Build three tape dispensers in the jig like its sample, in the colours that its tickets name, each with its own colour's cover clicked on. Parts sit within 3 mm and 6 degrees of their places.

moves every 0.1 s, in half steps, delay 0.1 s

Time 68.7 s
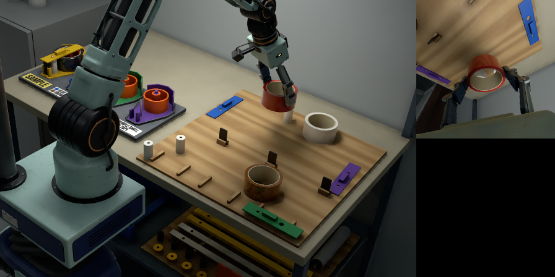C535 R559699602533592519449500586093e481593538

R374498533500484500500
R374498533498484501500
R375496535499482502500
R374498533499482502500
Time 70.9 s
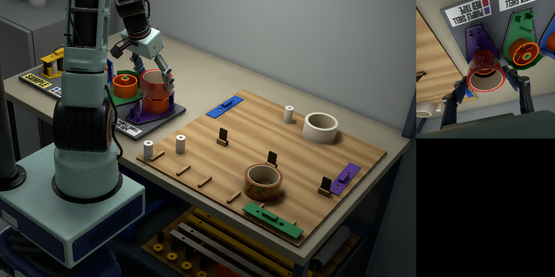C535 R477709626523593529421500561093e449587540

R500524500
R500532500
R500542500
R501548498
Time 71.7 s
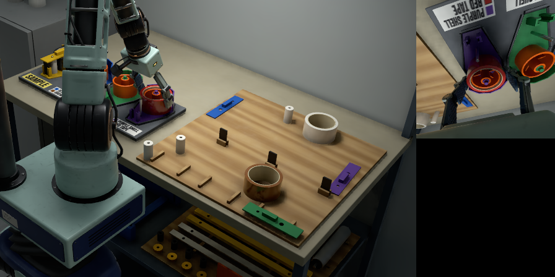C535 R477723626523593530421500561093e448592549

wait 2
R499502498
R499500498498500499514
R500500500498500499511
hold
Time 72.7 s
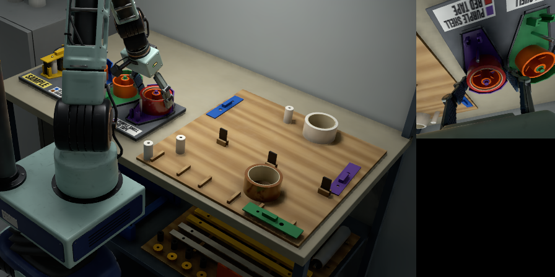C535 R477723626523593529421500561098e448592549

hold
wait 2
R500486500
R502468499
R512442499
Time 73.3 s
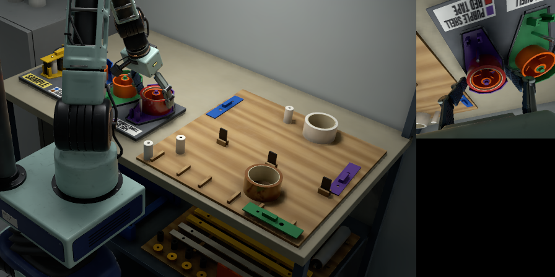C535 R477722626523593529421501561104e448592549

R530426496498500501504
R565432488497500503500
R597454483497500503500
R617476481497500503500
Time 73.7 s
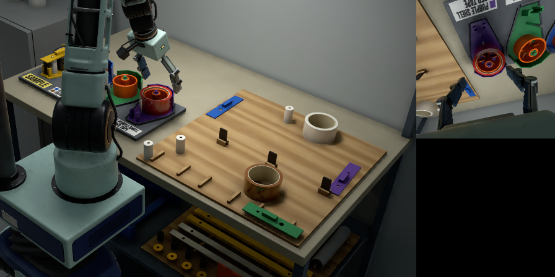C535 R484708624523593528421501561108e453587539

R621492480497500503500
R621502478497500503500
R621502478497500503500
R621502478497500503500
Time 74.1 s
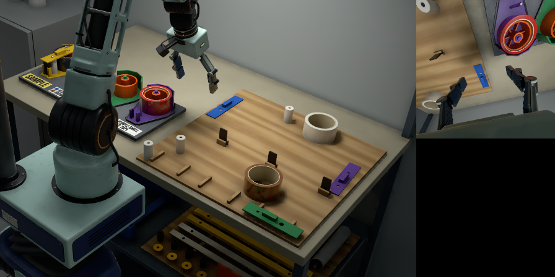C535 R510705620520594526421500561108e466587538

R621504478497500503504
R621506478497500503500
R621504478497500503500
R619504479497502503500
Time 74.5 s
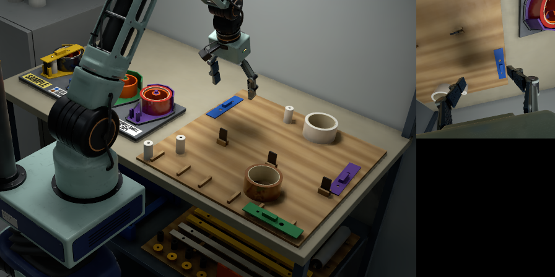C535 R536706614518596523421500561112e480593539

R621504480496502501500
R623504480496500501500
R621504478
R621506478499500502500
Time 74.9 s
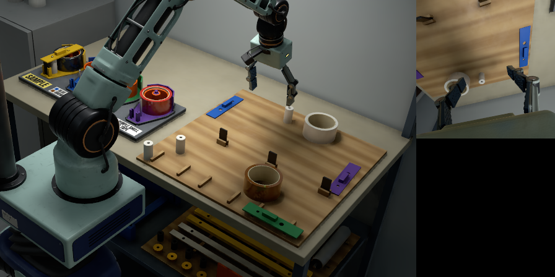C535 R563707610515597519421500561112e495602540

R617510480497500503504
R609520482
R593526484498502499500
R561528489499502498497
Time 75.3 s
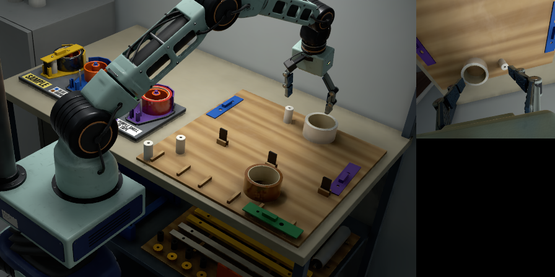C535 R588709605512598517421499561116e511619542

R532524495
R511514501
hold
hold
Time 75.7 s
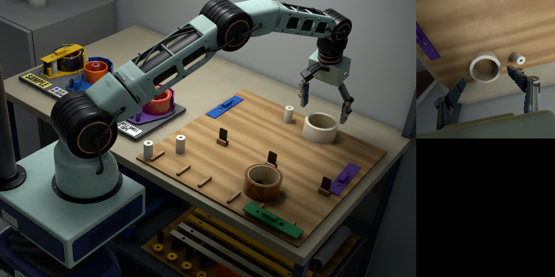C535 R597714603513598517421500562113e517628543

R500498500500500500500
hold
hold
R500510500
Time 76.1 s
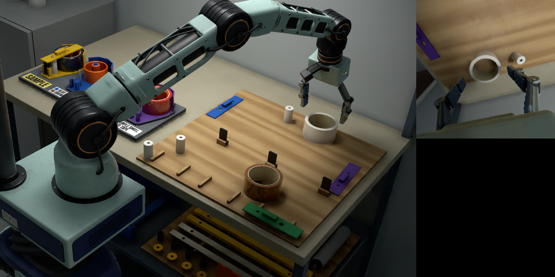C535 R597714603513598517421500562113e517628543

R502522499
R502538499
R500546500
R500540500
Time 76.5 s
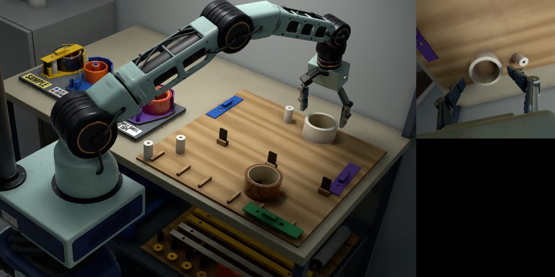C535 R597719603513598516421500562113e518630543

R500528500
hold
R500504500
hold
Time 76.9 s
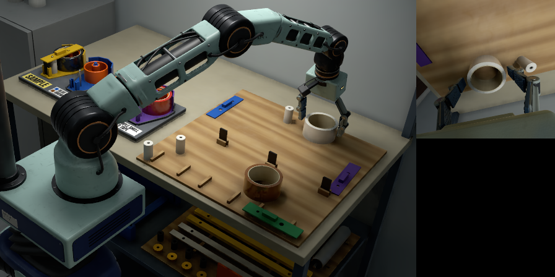C535 R597725603513598516421500562113e518632544

R500500500500500500460
R500500500500500500460
R500500500500500500460
R500500500500500500460
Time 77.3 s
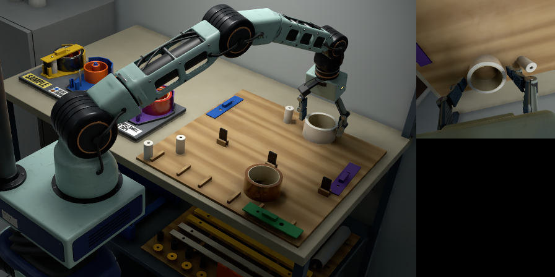C535 R597725603513598517421500562103e518632544

R500500500500500500490
R500500500500500500490
R500502500500500500490
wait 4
R500486500
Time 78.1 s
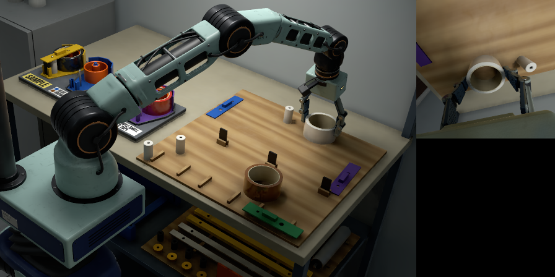C535 R597725603513598517421500562094e518632544

R500468500
R500436500
R494412502
R464406512
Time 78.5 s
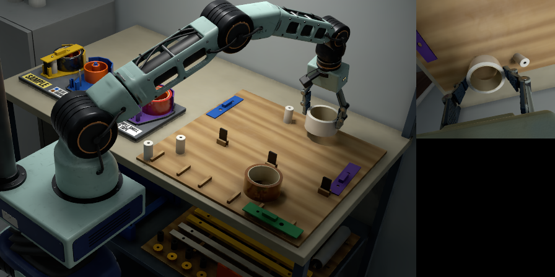C535 R597716603513598517421500562094e517629543

R429420522
R402446530
R388468530
R382486531
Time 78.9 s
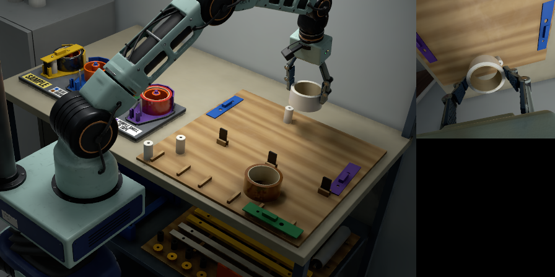C535 R580701608514598517421500562094e507614542

R381494534e441450498
R381498534
R381498534
R381496534
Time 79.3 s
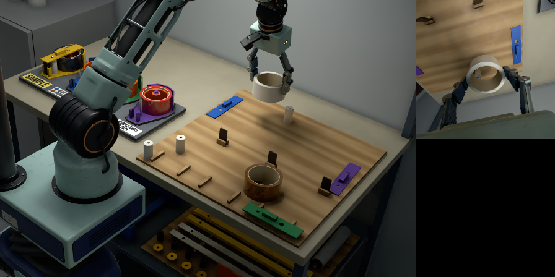C535 R555700615513598517421500562094e493602542

R381496534
R384498531498500501500
R380498532
R381496534
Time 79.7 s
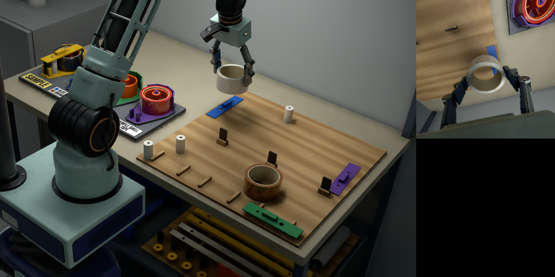C535 R529699623514598517422500562094e480595543

R381496534
R381498534
R383498533
R381498534
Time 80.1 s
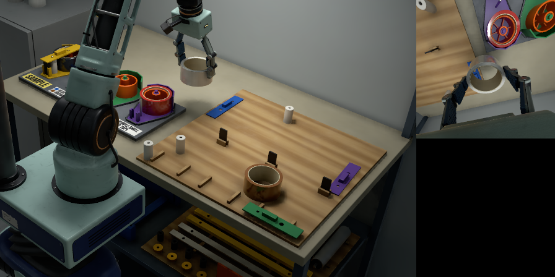C535 R503699631514598517422500562094e468592545

R383498533
R386498532
R392500530
R396506529499498502500
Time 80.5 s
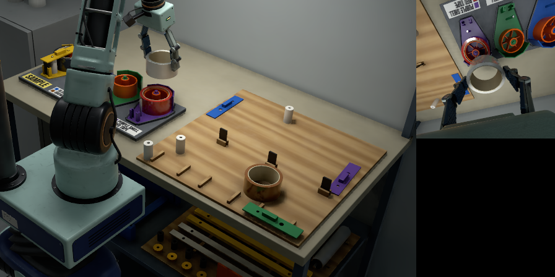C535 R477698638513598517422500562094e459592548

R402512528
R413524524
R427534521
R454536513
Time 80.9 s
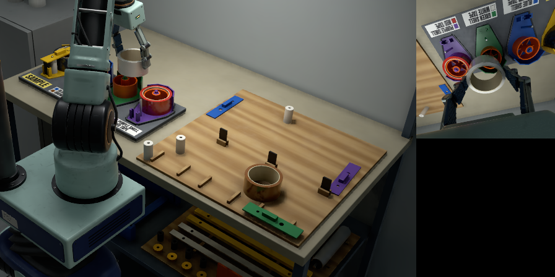C535 R457702644513598516421500561094e451595553

R479530506
R494518500
hold
hold
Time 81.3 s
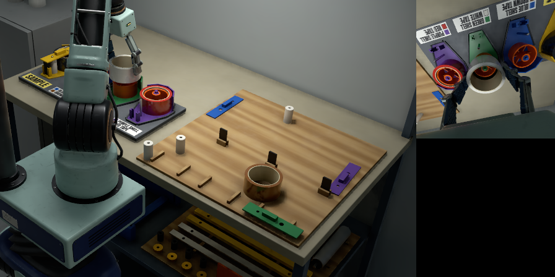C535 R452708645512598516421500561094e448598557

hold
hold
R500506500
R500514500
R500522500
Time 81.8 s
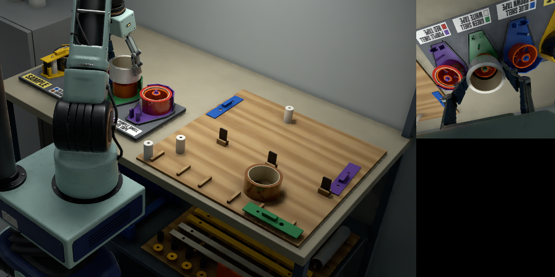C535 R452709645512598516421500561094e448598557

R500530500
R500546500
R500556500
R499546498
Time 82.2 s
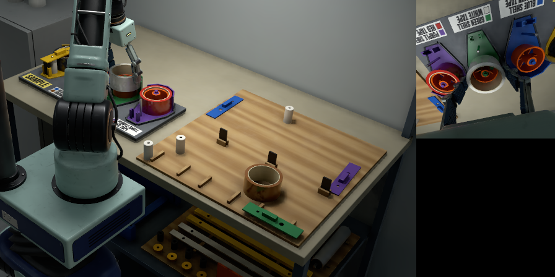C535 R452717645512598516421500561094e448601560

R500528500
R499514498
hold
hold
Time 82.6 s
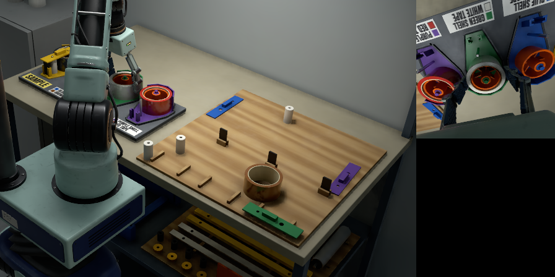C535 R452722645512598517421499561094e448603563

R500502500
R500502500498500499514
R500502500499500498510
R500502500500500500500
hold
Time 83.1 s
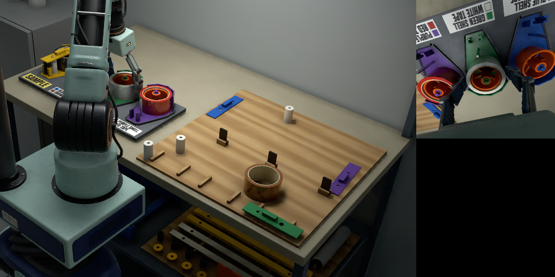C535 R452723645513598516421500561104e448603563

hold
hold
R500484500
R503466497
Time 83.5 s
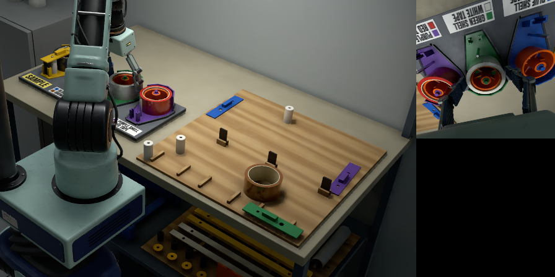C535 R452722645512598516421500561104e448603563

R513440486
R527424472498500501504
R553434444497500503500
R575458421495500504500
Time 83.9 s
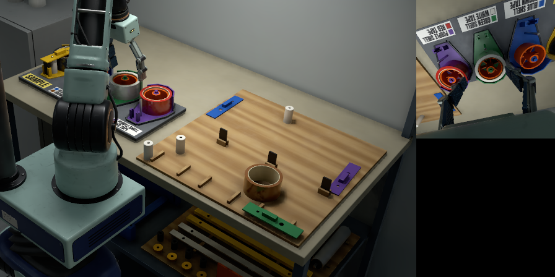C535 R457709641512598516421499561107e449597556

R585482410495500504500
R586494407495500504500
R589500404495500504500
R589502402494502502500
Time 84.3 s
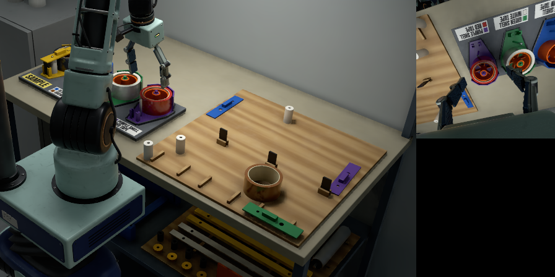C535 R475705621509599513421499561108e457588541

R587504405494502502500
R587504405492500502500
R588504407493500504500
R588504407495500504504
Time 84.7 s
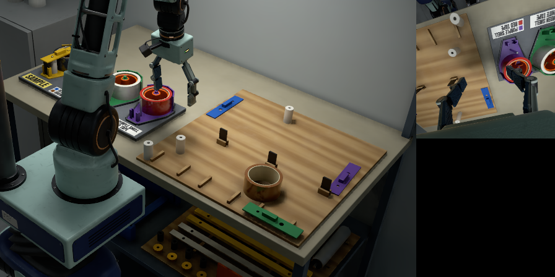C535 R494706600507599510421499561108e462584530

R587502405494500502500
R587502405494500502500
R586504407495500504500
R587504405495502504500
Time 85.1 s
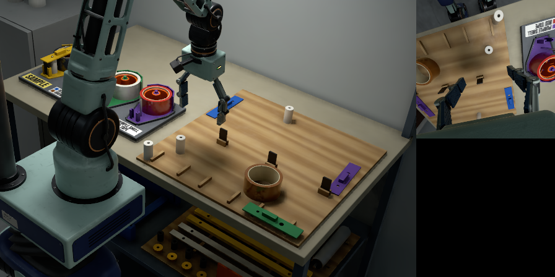C535 R513707579504600507421499561112e466582522

R589504404494502502500
R588504407494500502500
R588506407494500502500
R586508407494500502500
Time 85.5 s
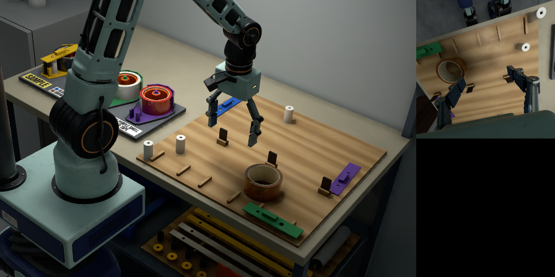C535 R532707558501600504421499561112e472583518

R579518413494500502500
R569526427
R547528452
R522526475498500499500
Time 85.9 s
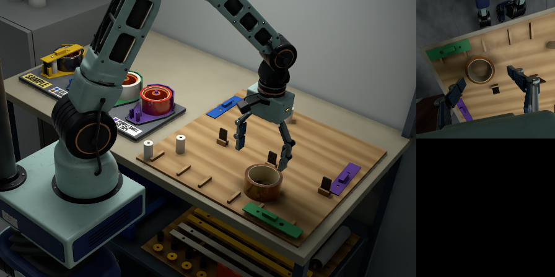C535 R548712540500600501421499562112e483586517

R508516492
hold
hold
hold
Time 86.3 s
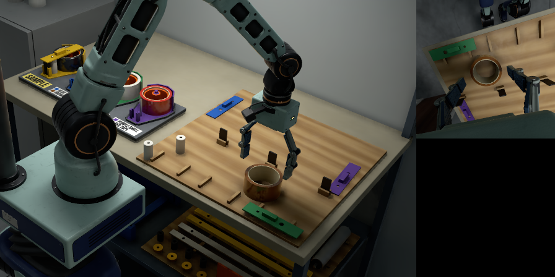C535 R550714538500600500421500561112e486588517

hold
hold
R501510502
R501522502
R501538502
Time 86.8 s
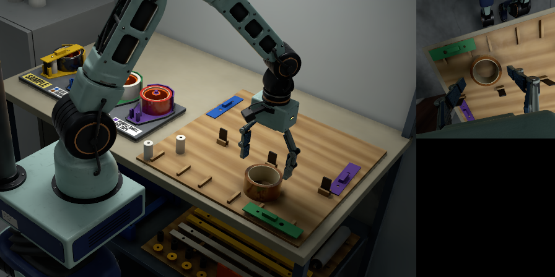C535 R550715538500600500421500561112e487588518

R500548500
R500544500
R500528500
R500512500
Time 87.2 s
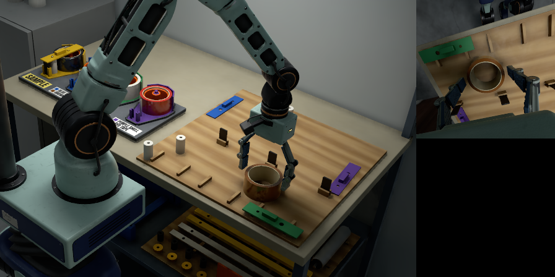C535 R550724538500600500421500561112e492591520

R500504500
hold
R499500498500500500460
R499500498500500500460
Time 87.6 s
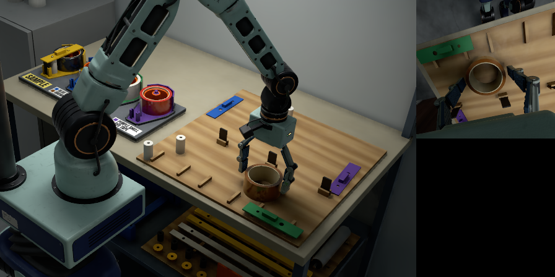C535 R550726538500600500421500561112e493592520

R500500500500500500460
R500500500500500500460
R500500500500500500460
R500500500500500500490
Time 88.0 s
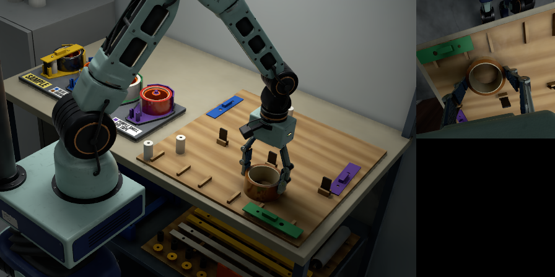C535 R550726538500600500421500561093e493592520

R500500500500500500490
R500500500500500500490
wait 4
R500484500
R500464500
R499430502
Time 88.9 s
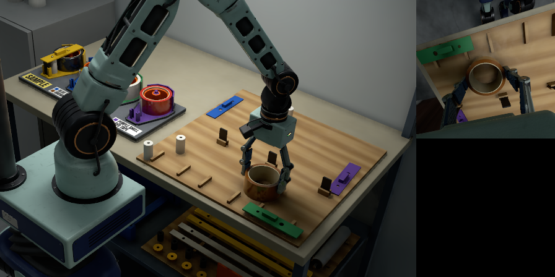C535 R550725538500600500421500561093e492591520

R494406508
R469404531
R442422560
R421450580
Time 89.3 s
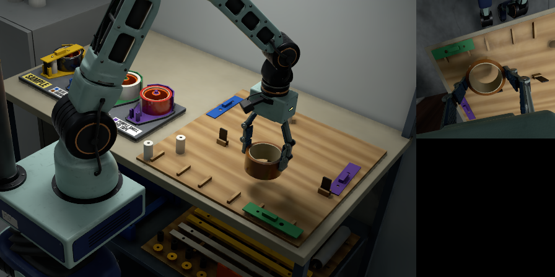C535 R547707541501600500421500562093e481585516

R413474589
R410490592
R410496594
R410498594
